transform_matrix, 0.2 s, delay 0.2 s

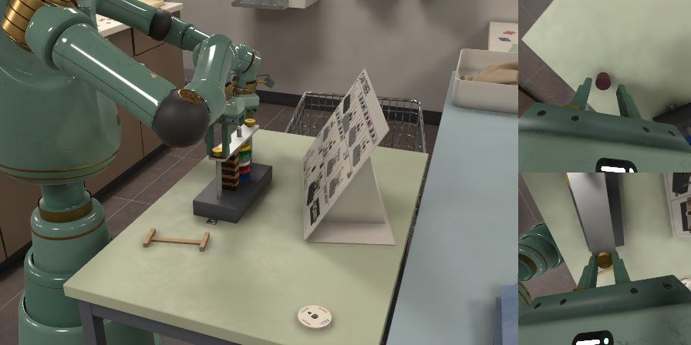R 358 -161 162, 0 0 -100, 85 -53 0, 26. L 496 213 48, 0 0 -100, 14 -99 0, 46. Base. Camera 189 -1278 662, 20 87 -44, 97 -23 0
right matrix: 0.531 0.847 -0.001 0.358 0.847 -0.531 -0.001 -0.161 -0.002 -0.001 -1.000 0.162; gripper: 0.026
left matrix: 0.991 0.137 0.001 0.496 0.137 -0.991 -0.001 0.213 0.001 0.001 -1.000 0.048; gripper: 0.046
base: 0.000 0.000 0.000

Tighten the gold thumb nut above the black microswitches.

right matrix: 0.538 0.843 -0.002 0.358 0.843 -0.538 -0.001 -0.161 -0.002 -0.001 -1.000 0.162; gripper: 0.050
left matrix: 0.991 0.137 0.002 0.496 0.137 -0.991 0.000 0.213 0.002 0.001 -1.000 0.048
